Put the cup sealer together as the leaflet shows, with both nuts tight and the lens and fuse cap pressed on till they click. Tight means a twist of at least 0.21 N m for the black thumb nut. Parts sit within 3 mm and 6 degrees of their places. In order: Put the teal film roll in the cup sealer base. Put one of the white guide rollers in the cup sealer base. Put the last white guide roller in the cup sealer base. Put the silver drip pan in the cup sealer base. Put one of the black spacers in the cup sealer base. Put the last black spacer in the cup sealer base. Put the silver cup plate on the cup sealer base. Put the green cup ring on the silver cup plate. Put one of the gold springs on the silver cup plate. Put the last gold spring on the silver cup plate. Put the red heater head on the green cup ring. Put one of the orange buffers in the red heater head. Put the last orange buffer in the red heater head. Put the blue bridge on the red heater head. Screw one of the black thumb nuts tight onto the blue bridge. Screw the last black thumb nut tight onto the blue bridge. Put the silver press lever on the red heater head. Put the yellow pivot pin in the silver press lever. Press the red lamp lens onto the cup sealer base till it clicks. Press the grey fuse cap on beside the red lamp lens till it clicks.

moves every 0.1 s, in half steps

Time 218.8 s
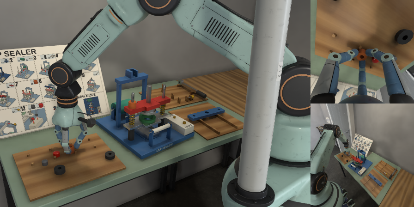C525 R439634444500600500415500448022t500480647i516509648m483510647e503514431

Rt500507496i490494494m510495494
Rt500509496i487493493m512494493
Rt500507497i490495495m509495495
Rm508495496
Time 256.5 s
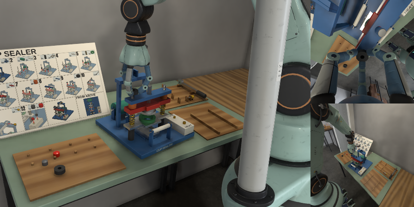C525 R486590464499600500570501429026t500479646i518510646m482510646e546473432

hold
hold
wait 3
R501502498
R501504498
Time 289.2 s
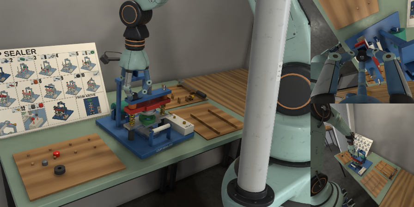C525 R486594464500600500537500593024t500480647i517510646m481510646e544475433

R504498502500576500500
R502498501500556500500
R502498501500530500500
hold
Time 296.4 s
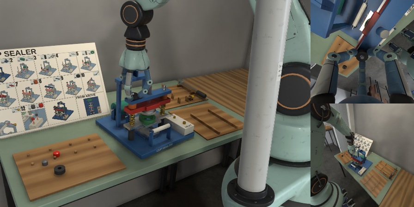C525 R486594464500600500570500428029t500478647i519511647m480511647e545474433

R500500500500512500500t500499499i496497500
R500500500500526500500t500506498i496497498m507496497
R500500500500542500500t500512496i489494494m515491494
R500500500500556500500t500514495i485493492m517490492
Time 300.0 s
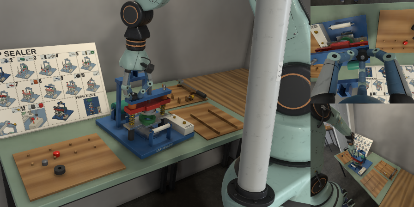C525 R487594464500600500400500495025t500480646i517510646m482510646e544474433

R500500500500504500500t500513494i482491490m517490491
R500500500500526500500
R497500501500548500500t500514493i481491489m518489490
R497500501500558500500t500513494i482492490m516490491
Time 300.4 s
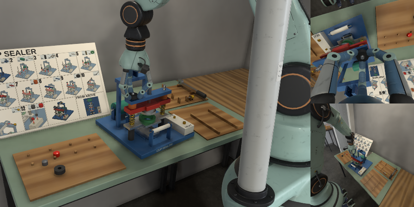C525 R486594464500600500402500519025t500479646i518510646m482510646e544474433

R500500500500556500500t500514494i480491490m517489491
R500500500500536500500t500517492i478490487m520488489
Rt500515493i480491489m518489490
Rm517489491
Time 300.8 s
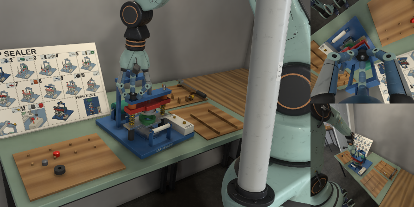C525 R487594464500600500408500539025t500480646i518510646m483510646e544474433

Rt500516492i478490487m519488489
R499500502500504500500t500519491i475489485m523486487
R499500502500526500500
R499500502499548502500
R500500500499558502500
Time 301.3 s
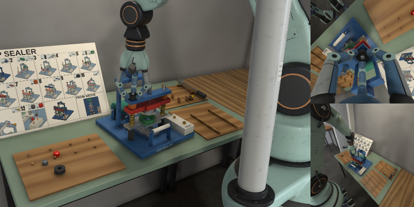C525 R487594464500600500417500556024t500480646i518510646m483510646e544474433

R500500500500556500500
R499500502500536500500
R499500502500514500500i473490484m521484486
hold
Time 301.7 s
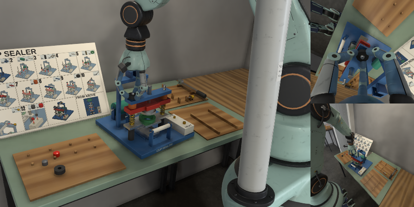C525 R487594464500600500435500576024t500480646i519508646m484512646e544474433

Ri472492484m520482486
R500500500500504500500
R499500502500524500500
R499500502500548500500
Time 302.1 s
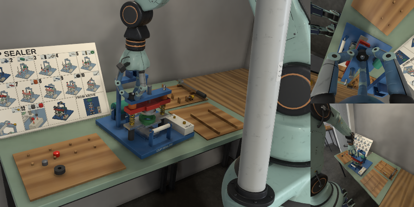C525 R487594464500600500441500581024t500480646i519508646m484512646e544475433

R499500502499558502500i472493484m519482487
R500500500499556502500
R500500500500538500500
Rt501519491i471494484m519481486
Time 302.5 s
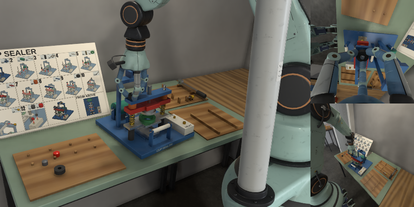C525 R486594464500600500474500596024t500480646i519508646m484512646e544474433

hold
hold
R499498502500514500500t501518491i471495484m518480486
R499498502500528500500
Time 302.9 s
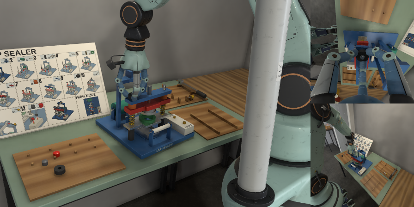C525 R486594464500600500476500597024t500480646i519508646m484512646e544475433

R500498500500532500500
R502498501499532502500t501519491i470496484m518479486
R502498501499532502500
R500498500500530500500
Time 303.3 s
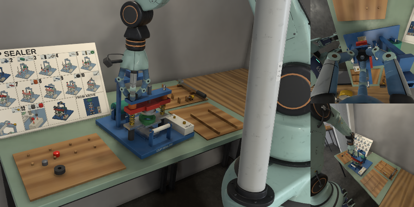C525 R486594464500600500501500600024t500480646i519508646m484512646e544474433

R500498500500520500500t501518491i470497484m517478486
hold
Rt501518492i469498484m517477486
Rt501518492i469499484m517476486
Rt501518491
hold
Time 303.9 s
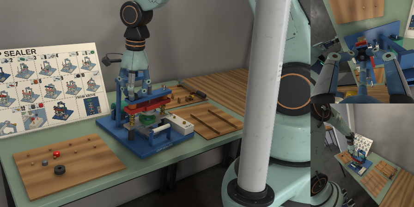C525 R486594464500600500508500600024t500480646i518508646m484512647e544474433

R502500501500510500500
R502500501500520500500
R501500503500528500500t501518491i469500483m516475485
R501500503500530500500t501518491
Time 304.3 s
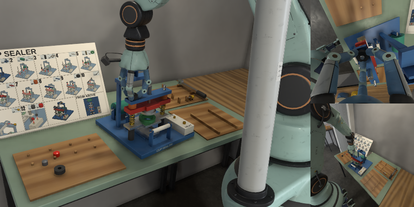C525 R486594464500600500519500598024t500480646i518508646m484512647e544475433

R502500501500524500500t501518491
R502500501500514500500t501518491i469500484m516475485
Rt501518491m516474485
Rt501518491
Rt501518491
Rt501509496i483499493m510487494
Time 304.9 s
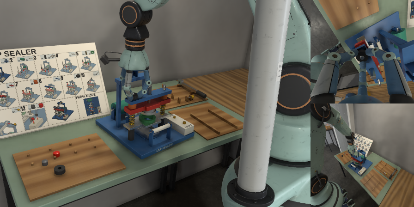C525 R486594464500600500528500596024t500480646i518507645m483512647e544475433

Rt500501500i499500500m501500500
Rt500498500i502501500m498501500
Rt500496500i503503500m496501500
Rt500491500i507508500m490503500
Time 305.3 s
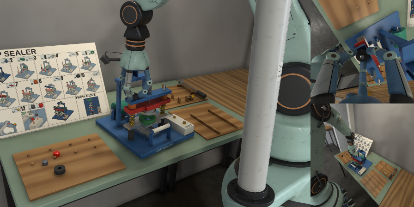C525 R486594464500600500530500596030t500477647i522508646m481514647e544475433

Rt500490500i508509500m490503500
Rt500493500i505506501m493502500
Rt500498500
hold
Ri499500500
R500498500
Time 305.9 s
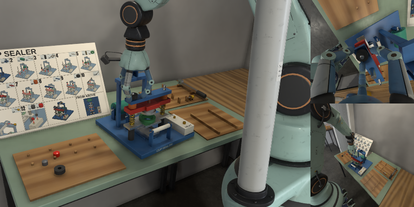C525 R486594464500600500530500595046t500469647i527515647m473516647e544475433

R500492500
R500486500
R500480500
R500476500
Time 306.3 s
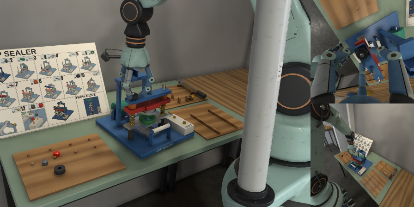C525 R486591464500600500530500595046t500469647i527515647m473516647e546474432

R500472500
R500480500
R500490500
hold
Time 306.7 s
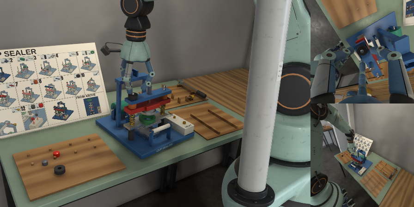C525 R487587464500600500530500595046t500469647i527515647m473516647e548472431

hold
hold
R489498490500494500500
R478496480500486500500
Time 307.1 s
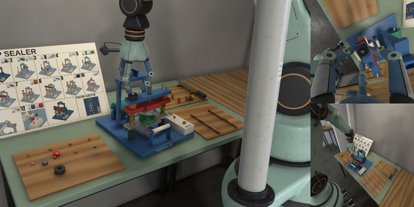C525 R485587463500600500527500596046t500469647i527515647m473516647e547472431

R468492471500476500500
R460492465500470500500
R455496460500466500500
R452502457500464500500
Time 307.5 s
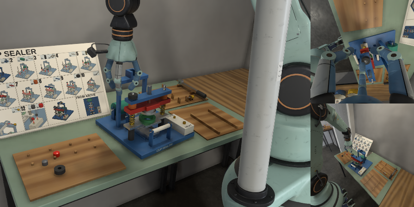C525 R476586455500600500504500600046t500469647i527515647m473516647e544474429

R456510458499464502500
R459518462499464502500
R458522464500464500500
R459524462500466500500
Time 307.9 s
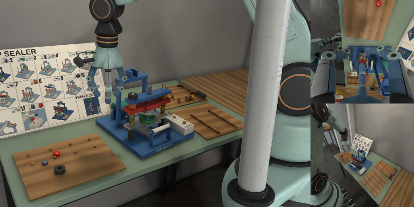C525 R467590447501600500477500597046t500469647i527515647m473516647e537477428

R460524463499464502500
R462524464499464502500
R462526464500464500500
R461526461500464500500
